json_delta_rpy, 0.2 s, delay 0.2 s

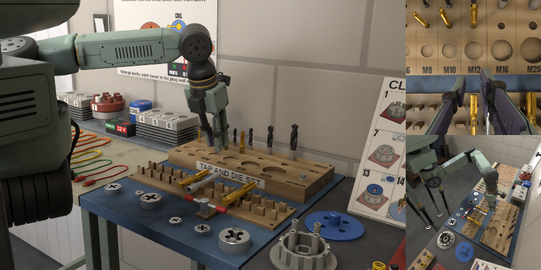R 730 47 102, 30 -1 -95, -1 -100 1, 22. Base. Camera -40 -521 416, 75 59 -30, 62 -78 1

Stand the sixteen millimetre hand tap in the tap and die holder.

{"arm": {"position": {"x": -12.9, "y": -0.3, "z": -7.3}, "rotation": {"roll": 0.0, "pitch": 8.9, "yaw": -0.2}}}
